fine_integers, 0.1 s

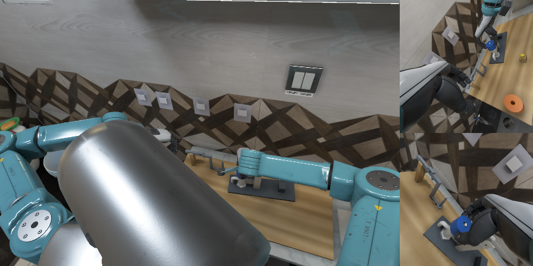R 484 -36 121, 0 0 -100, 97 23 0, 36, tips 15 20 124, 24 71 125, 6 71 125. L 408 220 223, 0 0 -100, -83 56 0, 46, tips 15 -16 125, 24 -78 126, 7 -77 125. Base. Camera 7 -111 848, 62 29 -73, 33 -94 -9
48383,-3555,12097,19471,24654,28,3621,1470,1964,12399,2428,7059,12518,642,7110,12504,40764,21971,22281,-14701,27737,56,4611,1539,-1627,12457,2386,-7752,12579,685,-7724,12520,0,0,0

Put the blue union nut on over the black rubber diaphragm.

48406,-3548,11910,23838,20459,27,2134,1651,3876,11953,2285,6150,12322,619,6171,12219,40792,21975,22265,-14701,27742,53,4610,1550,-1635,12459,2383,-7756,12577,676,-7654,12513,-12,3,1
